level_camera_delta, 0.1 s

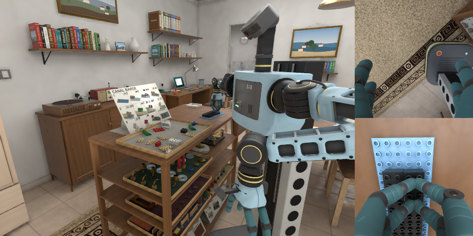R 304 375 1543, 0 100 1, 76 1 -65, 0, tips 19 -3 130, 19 7 131, -19 5 131, -19 -5 131. L 176 423 434, 0 100 0, -20 0 98, 112, tips 19 66 131, 19 -66 131, -19 -66 131, -19 66 131. Base. Camera 421, 0 27 96, 100 2 0

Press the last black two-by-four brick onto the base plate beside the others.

R500514501499500500501t500521487i500468478m500467476r500533476 L499499502500500500500 B500500500
